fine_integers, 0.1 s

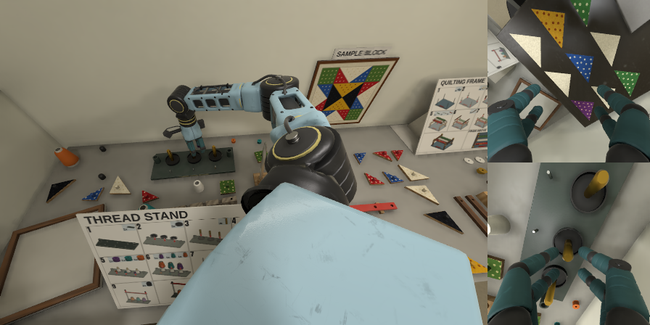R 483 -440 68, 0 0 -100, 82 -57 0, 27, tips 18 -21 131, 19 22 131, -19 22 131, -19 -22 131. L 434 315 313, 0 0 -100, 13 99 0, 80, tips 18 48 131, 19 -48 131, -19 -49 131, -19 48 131. Base. Head -64 52. Camera 87 -68 633, 27 -55 -79, -90 -44 0
48328,-44027,6755,-27839,-14507,31,2673,1813,-2135,13096,1857,2159,13140,-1857,2197,13111,-1857,-2206,13104,43409,31538,31301,1992,31335,-26,8043,1815,4818,13077,1857,-4845,13094,-1857,-4852,13099,-1857,4839,13118,0,0,0,-11108,9102

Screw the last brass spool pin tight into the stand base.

49132,-44327,6827,-23805,-20527,-83,2677,1815,-2154,13101,1857,2149,13146,-1857,2230,13117,-1857,-2224,13105,43402,31555,31299,1991,31340,-16,8096,1816,4840,13075,1857,-4843,13088,-1857,-4849,13092,-1857,4836,13109,-9,1,5,-11105,9103
